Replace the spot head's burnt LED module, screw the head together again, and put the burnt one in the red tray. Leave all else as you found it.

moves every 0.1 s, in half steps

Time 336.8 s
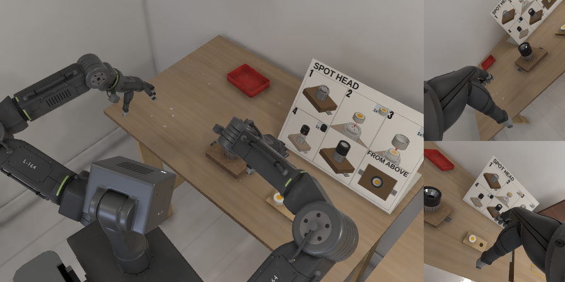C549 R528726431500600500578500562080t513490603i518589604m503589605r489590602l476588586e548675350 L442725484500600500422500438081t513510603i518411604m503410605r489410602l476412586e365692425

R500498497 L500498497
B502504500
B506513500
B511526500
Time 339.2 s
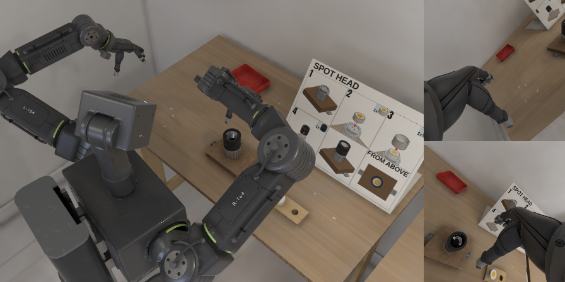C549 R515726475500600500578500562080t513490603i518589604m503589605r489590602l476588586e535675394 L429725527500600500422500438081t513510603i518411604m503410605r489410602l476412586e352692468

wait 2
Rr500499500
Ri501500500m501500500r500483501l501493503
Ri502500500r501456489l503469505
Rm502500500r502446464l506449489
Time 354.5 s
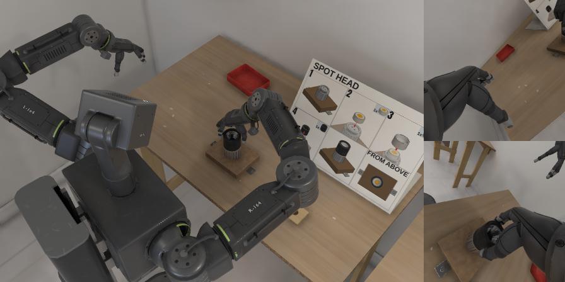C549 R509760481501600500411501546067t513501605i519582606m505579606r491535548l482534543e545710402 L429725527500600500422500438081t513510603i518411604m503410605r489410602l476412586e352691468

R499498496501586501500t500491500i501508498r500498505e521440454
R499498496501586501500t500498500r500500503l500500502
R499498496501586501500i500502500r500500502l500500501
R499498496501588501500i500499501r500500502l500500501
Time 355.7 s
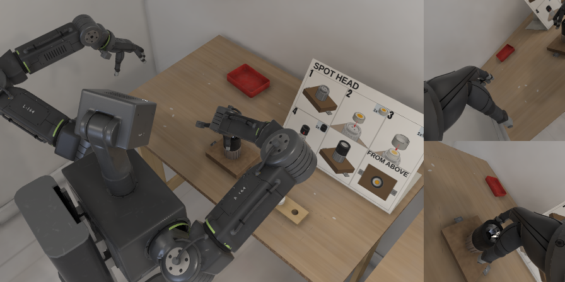C549 R509760481500600500535500594074t513496605i520582607m506583605r491533556l482533550e538684400 L430725527500600500422500438081t513510603i518411604m503410605r489410602l476412586e352691468

R496498498501588499500i500502498e459508547
R496498498501588499500i500501500e470534551
R499500499500586500500e480554550
R500500497500584500500e467536551
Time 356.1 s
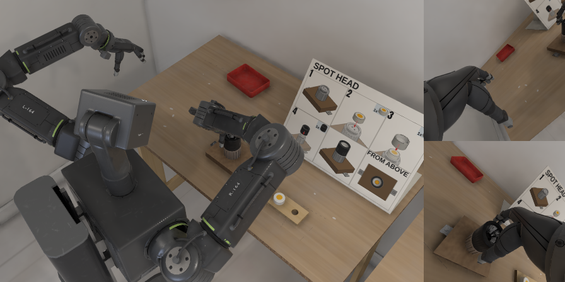C549 R509760481500600501580500560075t513496605i520583605m506583605r491533556l482533550e533688408 L429725527500600500422500438081t513510603i518411604m503410605r489410602l476412586e352691468

R499502496499572499500e451506544
R497500497499556499500e446484535
R497498497499534499500
R497498497500518500500
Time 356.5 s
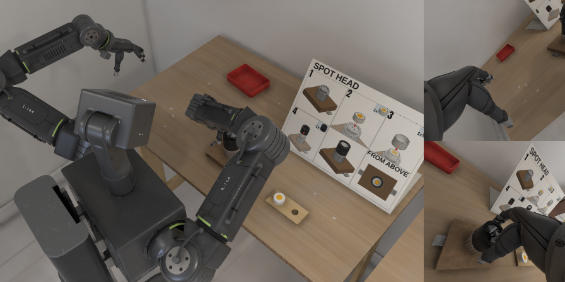C549 R509760481501600500594499534074t513496605i520583605m506583605r491533556l482533550e526688414 L429725527500600500422500438081t513510603i518411604m503410605r489410602l476412586e352691468

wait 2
R500498497
hold
Rt500503500i500496500m500497500
Rt500504500i500495500m500495500
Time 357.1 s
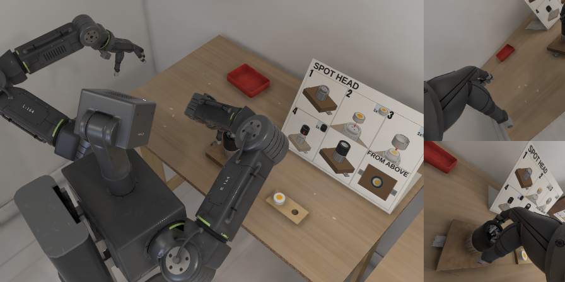C549 R509760481500600500595500532073t513496605i520582605m506583605r491533556l482533550e525688414 L429725527500600500422500438081t513510603i518411604m503410605r489410602l476412586e352691468

Rt500504500i500495500
Rt500504500i500495500m500495500
Rt500504500i500495500m500495500
Ri500495500m500495500
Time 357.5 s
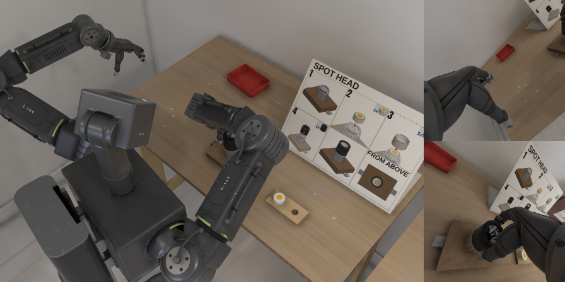C549 R509760481500600500595500532061t513502605i520575605m506576605r491533556l482533550e525688414 L429725527500600500422500438081t513510603i518411604m503410605r489410602l476412586e352691468

Rt500504500i500495500m500495500
Rt500504500i500495500m500495500
Ri500499500m500495500
Rt500503500m500495500
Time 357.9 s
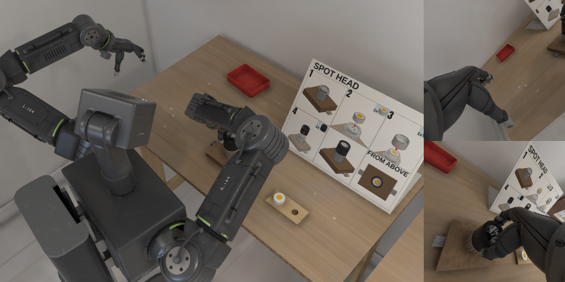C549 R509760481500600500595500532053t513506605i520572605m506571606r491533556l482533550e525688414 L429725527500600500422500438081t513510603i518411604m503410605r489410602l476412586e352691468

Rt500504500i500501500m500501500
Rt500503500i500497500m500498499
Rt500511500i500493500m500493499r500501498l500501499
Rt501518498i499488499m499488497r500500497l500500498
Rt501520497i499488499l501500498
Rt501521497i499488499m500488498r500500498l501500498
Ri499488499r500500498l501500498
Rr500500498l500500498
Rm500488498r500500498l500500498
hold
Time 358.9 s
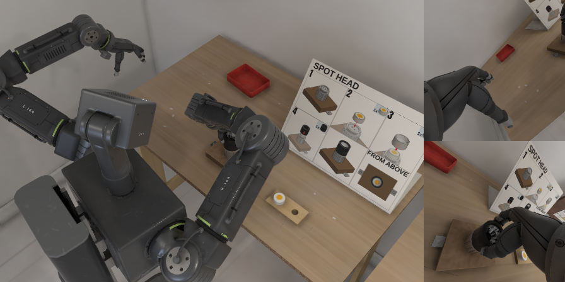C549 R509760481500600500595500532049t513508605i520571605m505570605r492534551l482533546e525688414 L429725527500600500422500438081t513510603i518411604m503410605r489410602l476412586e352691468

Rr500500498l500500498
R500498497500494500500
R500498497500484500500e513508494
R500498497500468500500r500501498l500501499e531518483
R500498497500452500500e550530475
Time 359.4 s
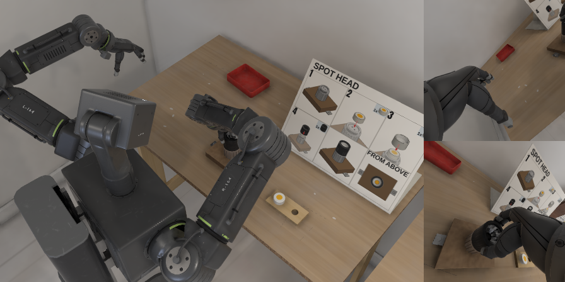C549 R509760481500600500593500537049t513508605i520571605m505570605r492533549l482533544e527689413 L429725527500600500422500438081t513510603i518411604m503410605r489410602l476412586e352691468

R500498497500440500500e561540467
R500498497500434500500
R499498496501432501500
R499498496501432501500
